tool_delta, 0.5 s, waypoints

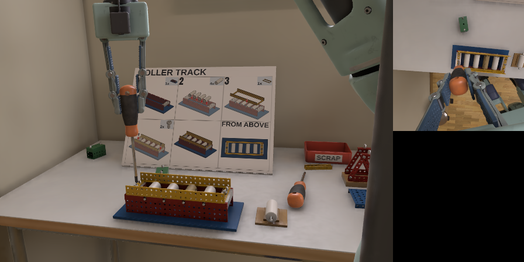R -136 117 672, 0 100 -1, 99 0 10, 31. Base. Camera 347, -1 26 97, 100 3 0

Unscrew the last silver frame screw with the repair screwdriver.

R501500500500501632491 B500500500
